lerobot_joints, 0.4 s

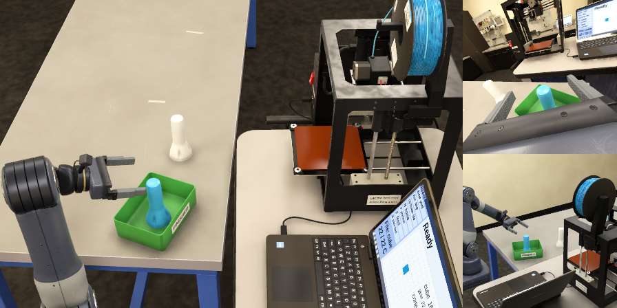R joints -18 11 116 -79 80 -55, 410 -112 132, 33 -91 -26, -94 -34 1, 110. Torso joints 432. Camera -753 -400 1260, 74 3 -67, 1 -100 -3
{"j1.pos": -18.0, "j2.pos": 10.9, "j3.pos": 116.0, "j4.pos": -79.2, "j5.pos": 79.5, "j6.pos": -54.7, "grip.pos": 100, "t1.pos": 432.1}

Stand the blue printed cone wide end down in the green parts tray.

{"j1.pos": -22.6, "j2.pos": 7.3, "j3.pos": 113.0, "j4.pos": -75.9, "j5.pos": 84.8, "j6.pos": -60.3, "grip.pos": 100, "t1.pos": 432.0}
